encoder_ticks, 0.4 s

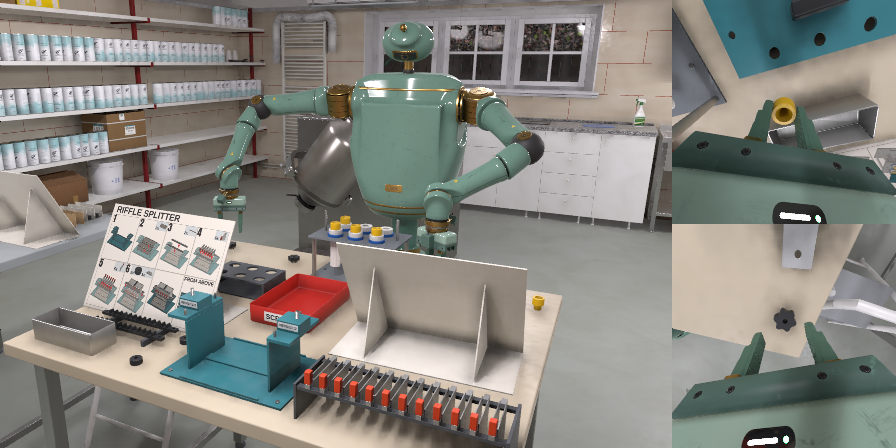R joints 74 86 -122 87 -101 47 -39, 257 -578 74, 0 0 -100, 46 -89 0, 56. L joints 72 41 -105 93 93 -76 50, 427 220 95, 1 1 -100, 51 86 1, 31. Torso joints 508. Base. Camera 1939 570 663, -88 -38 -27, -40 92 1
2886,3029,665,3042,897,2585,1606,56,2865,2509,859,3107,3100,1185,2615,31,508,0,0,2048

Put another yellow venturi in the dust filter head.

2885,3028,664,3041,897,2585,1606,56,2978,2555,874,3213,3221,1069,2676,26,509,0,0,2048
